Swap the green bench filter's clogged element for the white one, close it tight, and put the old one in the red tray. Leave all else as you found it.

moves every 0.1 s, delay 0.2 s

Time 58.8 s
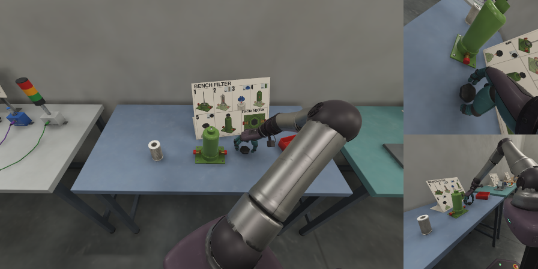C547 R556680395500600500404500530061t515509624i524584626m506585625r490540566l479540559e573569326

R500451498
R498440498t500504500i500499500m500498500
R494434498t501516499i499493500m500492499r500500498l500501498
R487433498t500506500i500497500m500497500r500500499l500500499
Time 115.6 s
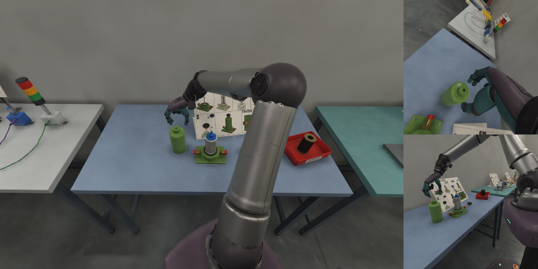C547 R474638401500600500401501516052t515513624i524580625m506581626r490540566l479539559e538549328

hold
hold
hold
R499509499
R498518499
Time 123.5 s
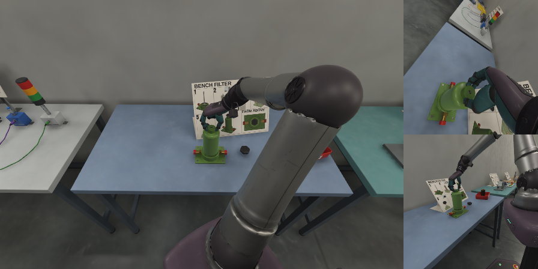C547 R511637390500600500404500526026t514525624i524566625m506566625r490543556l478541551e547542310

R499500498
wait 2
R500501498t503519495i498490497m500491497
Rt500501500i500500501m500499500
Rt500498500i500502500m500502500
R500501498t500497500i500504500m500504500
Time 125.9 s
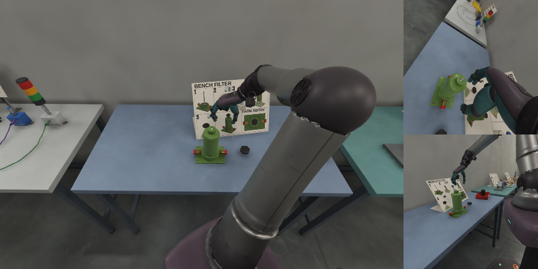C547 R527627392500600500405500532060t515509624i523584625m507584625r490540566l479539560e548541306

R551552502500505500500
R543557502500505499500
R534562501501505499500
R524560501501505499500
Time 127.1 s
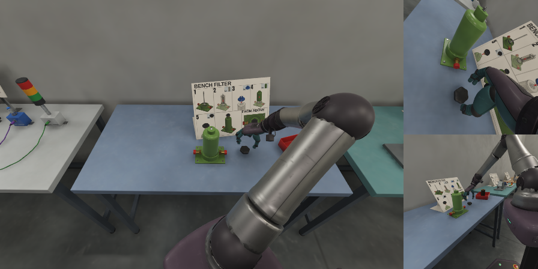C547 R556669394500600500411500546060t515509624i523584625m507584625r490540566l479539560e570560319

hold
R498511499
R498522499
R497531500
R498529501
R499520500
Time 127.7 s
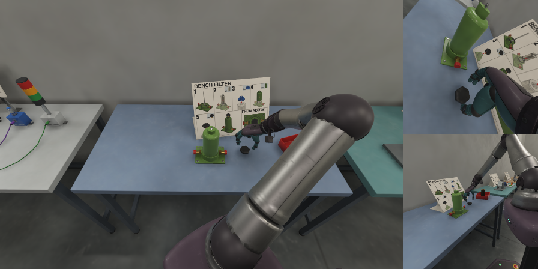C547 R556672395500600500411500546060t515509624i523584625m507584625r490540566l479539560e571562321

R499510499
hold
Rt500506500i500495500m500495500
hold
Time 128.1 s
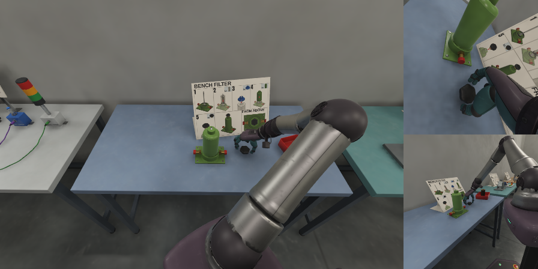C547 R556680395500600499411500546060t515509624i523584625m507584625r490540566l479539560e573567323

Rt500506500i500495500m500495500
Rt500504500i500495500m500495500
Rt500504500i500495500m500495500
Rt500504500i500495500m500495500
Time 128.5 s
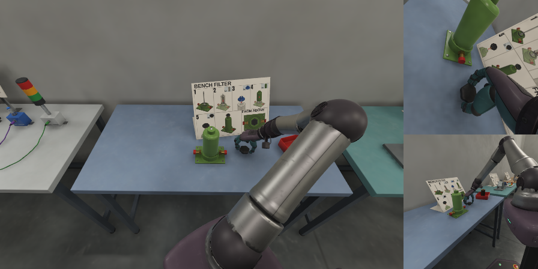C547 R556680395500600500411500546050t515514624i523579625m507580625r490540566l479539560e573567323

Rt500505500i500497500m500498500
Rt501521496i499491498m499492497r500501498l500500498
Rt503534491i498484496m499485495r500500497
R500499499t504538488i498481495m499483494r500500497l501500497
R500497499t504538487i498480495m500481494r500500497
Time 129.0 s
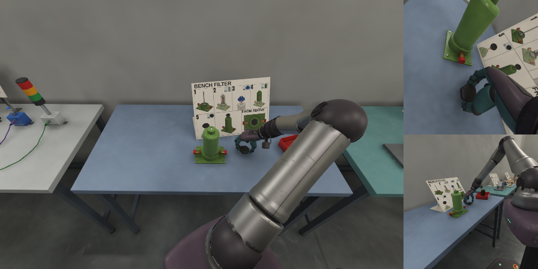C547 R556680395500600500411500546044t515516624i524575626m507576625r490540565l479539559e573567323

R500490499t504538488r500500497l501501498
R499482499r500500497l501501498
R499474498m499481494r500500497l500500498
R498470498t504538487l500500498
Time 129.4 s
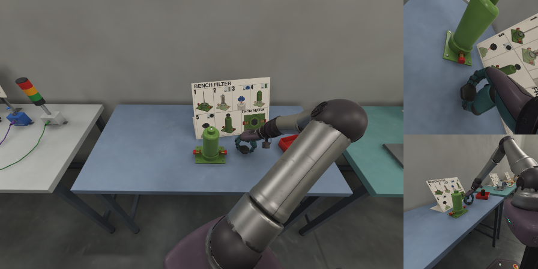C547 R556679395500600500411500546042t515518624i523575625m507575625r490540561l479540556e573566323

R499474498r500501497l500500498
R499482499
Rl500501498
R500496499
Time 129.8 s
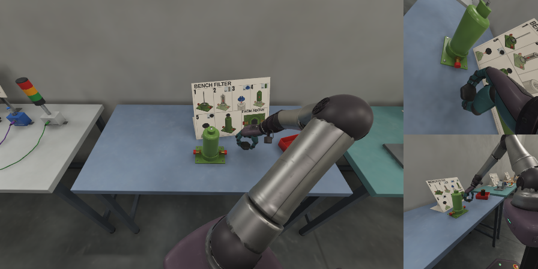C547 R556671395500600500411500546042t515518624i523575625m506575625r491540558l479540553e570561320

Rr499501499
hold
hold
R499487499500497500500t503538487r500502499l500501499
R499473500500494500500
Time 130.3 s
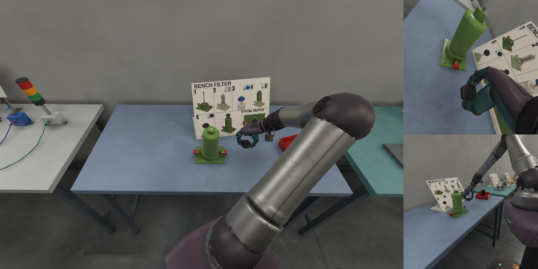C547 R556669395500600500411500546042t515518624i523575625m506575625r490542556l478541551e570560319

R497453500501490500500
R494440500501489500500
R485433498500488500500
R476432496500488500500
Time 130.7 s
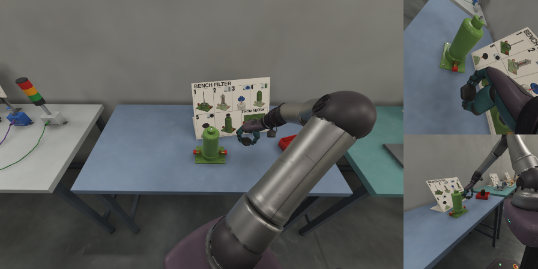C547 R555662395500600500409500542042t515518624i523575625m506575625r490543555l478542551e568557318

R464439494499488500500
R454447493500489500500
R444460492500489500500
R437470491500488500500
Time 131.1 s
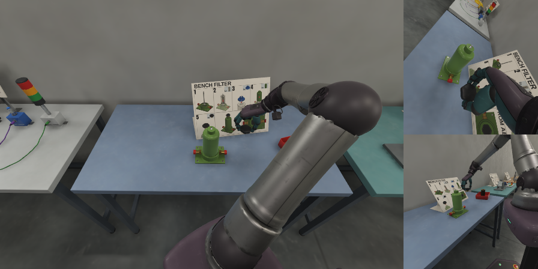C547 R549640394500600501404500529042t515518624i523575625m506575625r490543555l478542551e560549313

R433477490500488500500
R431481490499488500500
R441488492500489500500
R454495494500489500500
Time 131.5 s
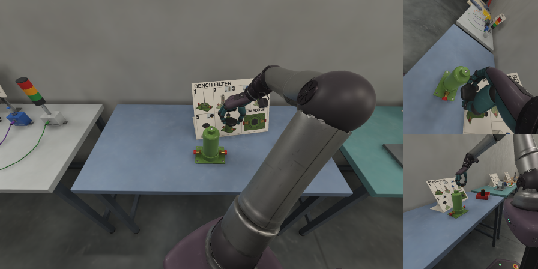C547 R529628392500600501401500516042t515518624i523575625m506575625r490543555l478542551e551544310

R473502496500491501500
R487506498
R496506499
R500504499500499500500
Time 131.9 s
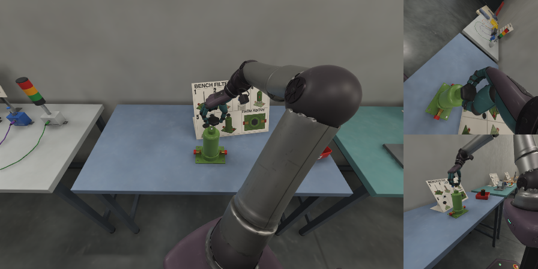C547 R512626390500600500400500503042t515518624i523575625m506575625r490543555l478542551e547542311

hold
hold
hold
R501502498
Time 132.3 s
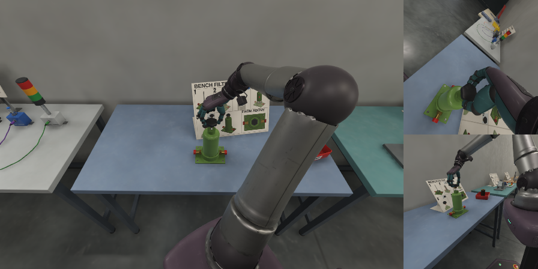C547 R511627390500600500400500500042t515518624i523575625m506575625r490543555l478542551e547543312

R502504498
R502507498
R502507499
R501507499
R501506499
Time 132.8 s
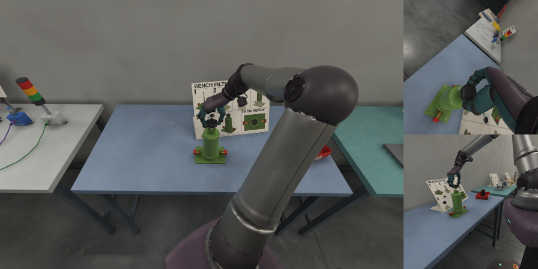C547 R512629390500600500400500500042t515518624i523575625m506575625r490543555l478542551e548543313

hold
hold
hold
R501501498500516500500
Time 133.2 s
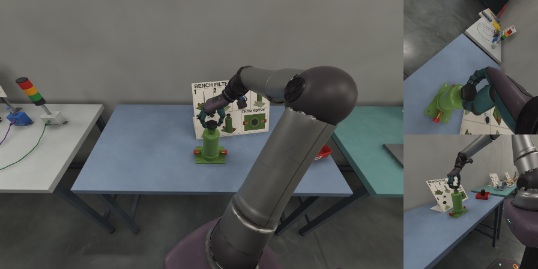C547 R512631390500600500400500500042t515519624i523575625m506576625r490543555l478542551e548544313

R501501498500533500500
R501501498500552500500
R501501499500562500500
R501501499500565500500
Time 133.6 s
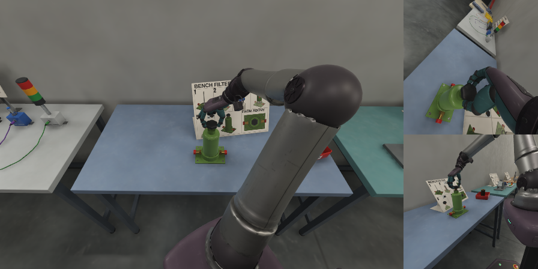C547 R512631390500600500402500521042t514519624i523575625m506576625r490543555l478542551e546542310

R502501499500563499500
R502501498501556499500
R502501498501546500500
R502501498501538500500
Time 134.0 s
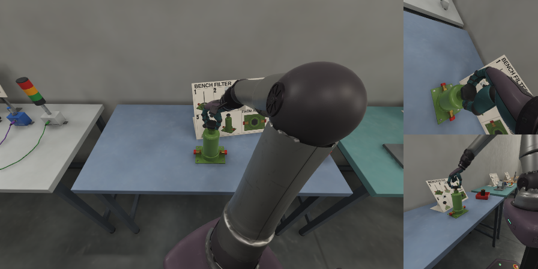C547 R512631390500600499440501580042t514519624i524575625m506576625r490543555l478542551e534534297

R502501498500534500500
R502501498500533500500
R502501498500532500500
R502501498500532500500e482499498
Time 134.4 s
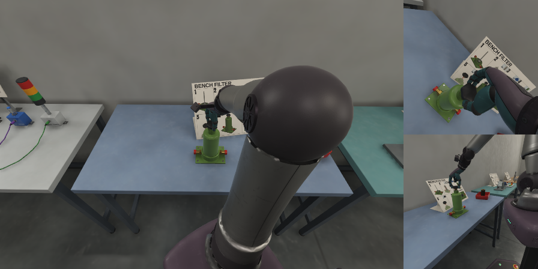C547 R512631390500600500481500598042t514519624i524575625m506576625r490543555l478542551e525532289

R502501498500532499500
R502501498500533499500e481501503
R502501498500538499500
R502501498500545500500
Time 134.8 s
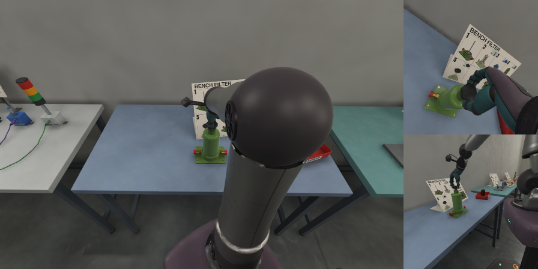C547 R512631390500600500517500599042t514519624i524575625m506576625r490543555l478542551e520532288

R502501499500553499500
R502500499500561499500
R502500499500567499500
R502500498500571499500
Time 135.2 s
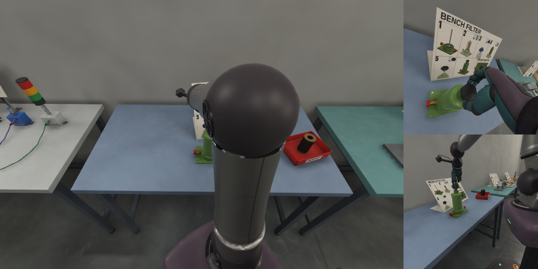C547 R511631390499600500563500578042t515519624i524575625m506576625r490543555l478542551e514533292

R502500498499572500500
R501500498499572500500
R501500498499572500500
R501500498499572500500
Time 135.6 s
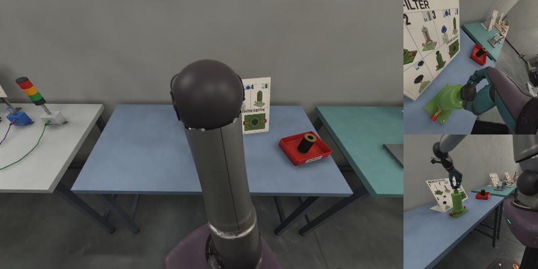C547 R512631390500600501600500509042t515518624i524575625m506575625r490543555l478542551e503538305

R501499498499569500500
R501499498499556500500
R501499498499541500500t503529492i498484497m500486496
R501499498500523501500t501510498i499495499m500495499
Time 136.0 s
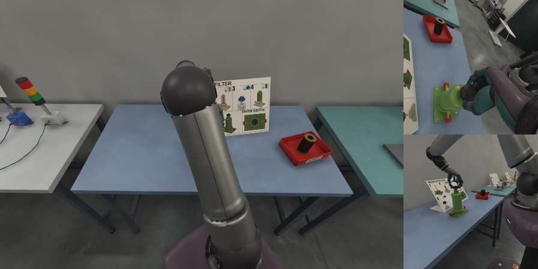C547 R512631390500600500575500433042t515518624i524575625m506575625r490543555l478542551e495548321

R500499498500511501500t500499500i500501500m500501500
Rt500497500i500504500m500503500
R500499499t500496500i500505500m500505500
Rt500491500i500511500m500511500r500498504l500498504
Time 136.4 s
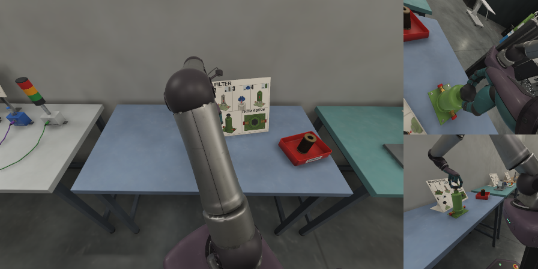C547 R512631390500600500553500415046t515515624i524576625m506576625r490543555l478542551e495552328

Rt500493500i500506500m500506500l500499503
Rt500497500r500498507l501498506
R501500499500497500500r500500504l500500503
R501500499500485500500t500501500r500500502l500500503
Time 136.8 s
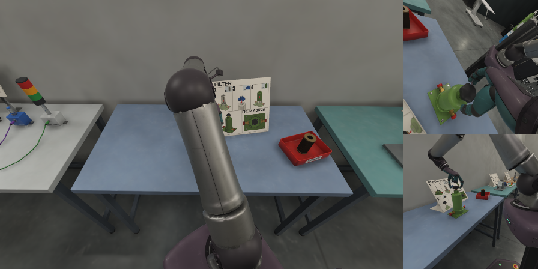C547 R512630390500600500553500415062t515508624i524585625m506585625r490541559l478541554e495552328

R500499499500469500500t500501500r500500502l500500502
R500499499500452500500
R500499499500441500500r500500502
R500499499500435500500r500500502l501500501
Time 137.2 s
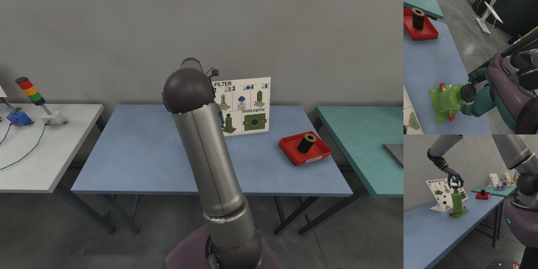C547 R512631390500600500569500428061t515509624i524585625m506585625r490541563l478540558e495551326

R501499500501433500500
R500499500501432500500r500499501l500499501
R501500499501432500500r500499501l500499501
R500500499501432500500
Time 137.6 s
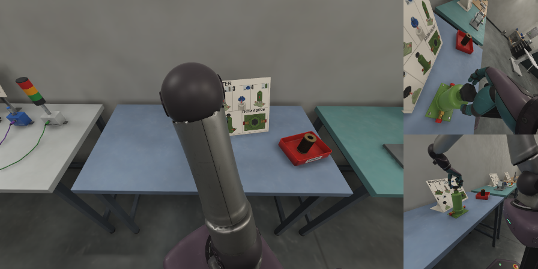C547 R512631390499600499600501493061t515509624i524585625m506585625r490541565l479540559e497542313

R500499499501433500500
R499499499501437500500
R500499498501442500500
R500499498501448500500
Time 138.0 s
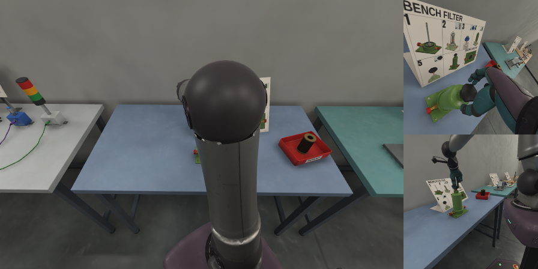C547 R512631390500600499576501565061t515509624i524585625m506585625r490540566l479539560e508535298

R501499499501456500500
R502499500501463500500e518498492
R502499500501467500500
R502499500501468501500
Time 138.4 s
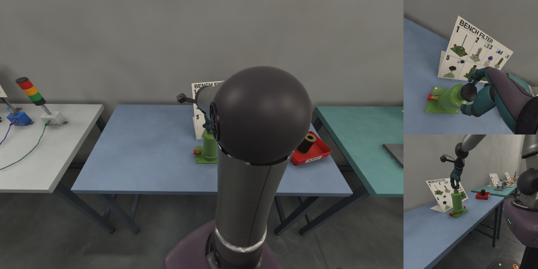C547 R511631390500600499528501596061t515509624i524585625m506585625r490540566l479539560e516532289

R501499500501468501500e519500502
R501499500501468500500
R501499500501467500500
R501499500500465500500
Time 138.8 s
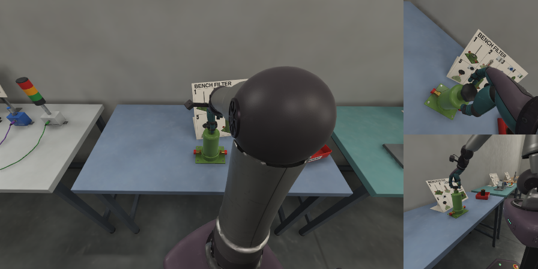C547 R511631390500600499492501600061t515509624i524585625m506585625r490540566l479539560e521532289

R501499500500459501500
R501499500500452501500
R501499500501444501500
R500499500501438501500e541517540
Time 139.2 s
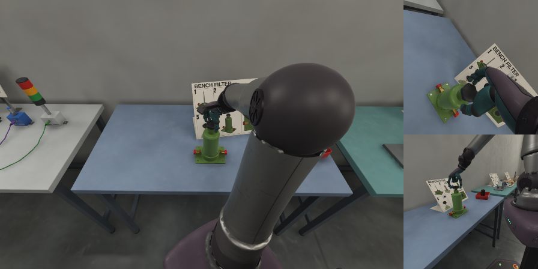C547 R512631390501600499452501588061t515509624i524585625m506585625r490540566l479539560e527533292

R500499500500434501500
R501500499500432501500
R502500499499432500500
R502501499499432500500
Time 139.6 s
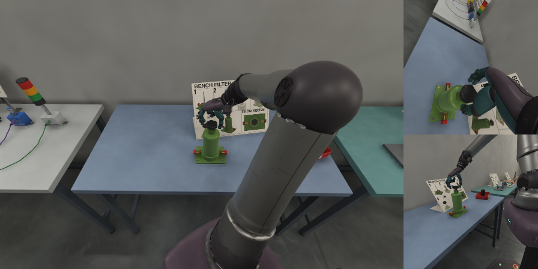C547 R511631390500600501406500535061t515509624i524585625m506585625r490540566l479539560e539537304

R502501499499432499500
R501501499499432499500t500502500i500499500m500499500
R502501499499436499500t500505500i500498500m500498500
R501501499499443499500t501518499i499491500m500492499r500501498l500501498
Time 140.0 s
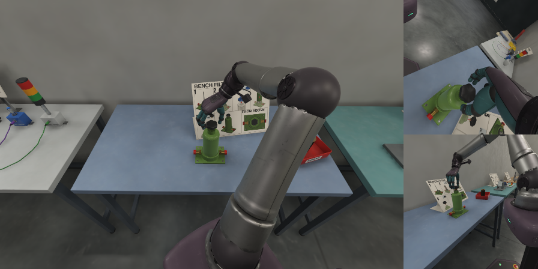C547 R511631390499600501409500459061t515509624i524585625m506585625r490540566l479539560e548548321

R501501498499458499500t500508500i500496500m500496500r500500499l500500499
R500500498500475498500t501518497i499490499m500490498r500500497l500500498
Rt499494500i501502500m500502500r500500501l501500501
R499500498t498493500
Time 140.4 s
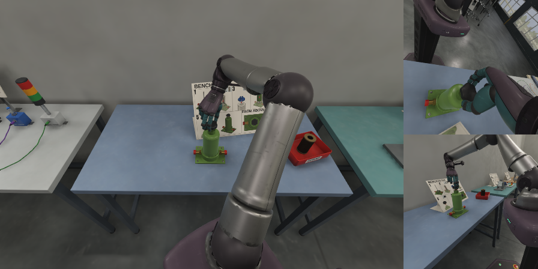C547 R512631390498600500449499414046t516518624i523579625m506579625r490540565l478539558e547557333

Rt498492500i501504500m500504501
Rt499496500i500502500m500502501
Rt500501500
Rt500502500m500499500
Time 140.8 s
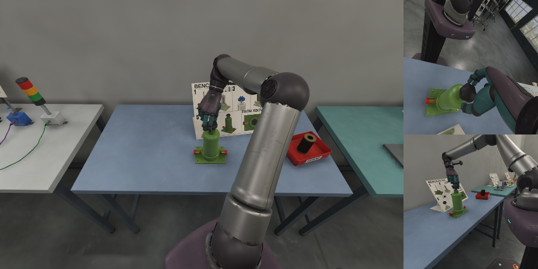C547 R512631390500600500454500411055t515511624i524581625m506581625r490540566l479539559e546558335

hold
R501500498
hold
hold
R500500499
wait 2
R500499499500493500500
R500499499500487500500t500505500i500495500m500495500
R499499499500487500500
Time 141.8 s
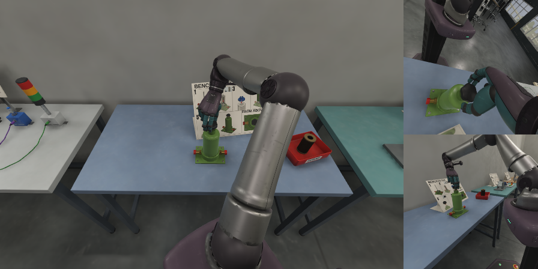C547 R512631390500600500454500411054t515512624i524581625m506581625r490541566l479539559e545558335

R499499499500492500500t500505500i500495500m500495500
Rt500499500i500495500m500499500
Rt500506499i499497500m500496499
Rt501522496i499490498m500489497r500500498l500500498
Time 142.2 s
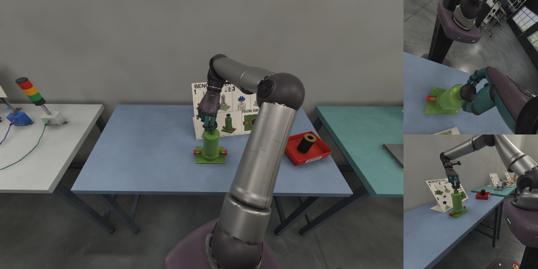C547 R512631390500600500465500406046t515516624i524577625m506577626r490541566l479539559e544559336

Rt503535490i498484496m499483494r500500497
Rt503537488i498482496m499482494l500500497
R500499498500502500500t503538487i498480495m499480493r500500497
R500499498500515500500r500500497l501500498
R500499498500531500500l501501498
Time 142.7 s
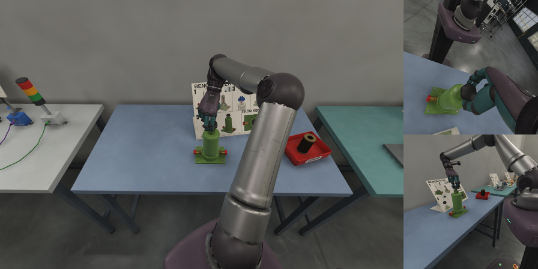C547 R512631390500600500465500406042t515519624i524575625m506575625r490540563l479539557e544559336

R500499498500548500500r500500497l500501498
R500499499500559501500
R500499499500566501500r500501497l500500498
R500499499500568501500
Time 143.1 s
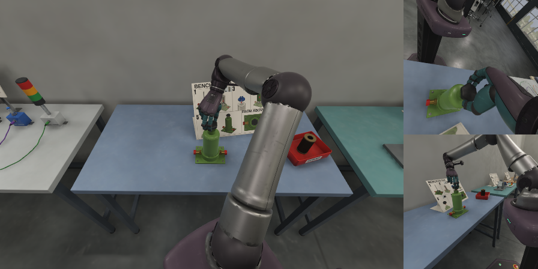C547 R512631390500600500441500419041t514519624i524575625m505575625r490540560l479540554e546556333

R500499499500569500500l500501498
R499499499501569500500r499501498
R500499499501569500500
R500499499501569500500
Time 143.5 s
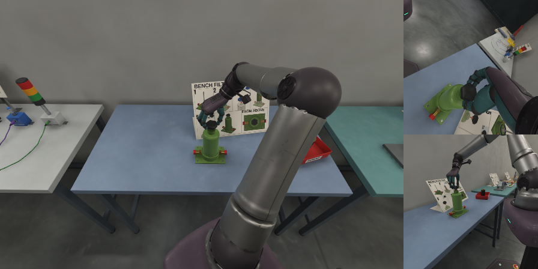C547 R511631390500600500402500482041t514519624i524575625m505575625r491541557l479541552e548546318

R500500499501568500500
R500500499501566500500
R500499499501557500500
R500499499501547500500
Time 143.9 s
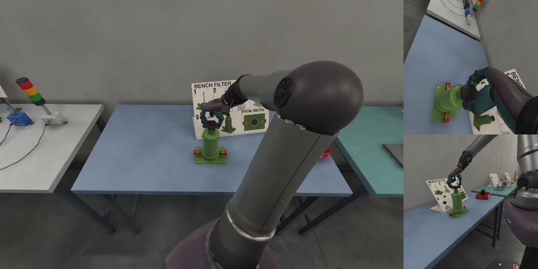C547 R512631390500600499419501558041t514518624i525575625m505575625r490542556l478541551e537536301

R500499499501538500500
R500499499500534500500
R500499499500533500500
R500499499500532500500e480499493
